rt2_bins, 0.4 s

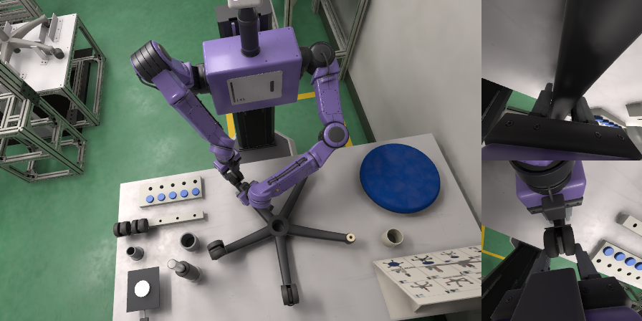R 356 -144 140, 1 1 -100, 60 -80 -1, 50. L 401 -113 27, -46 -32 -83, 59 -81 -1, 36. Base. Camera 862 -68 1211, -45 -3 -89, 13 99 -9

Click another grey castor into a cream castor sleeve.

0 128 128 133 128 128 128 148 128 128 123 128 128 128 255 128 128 128
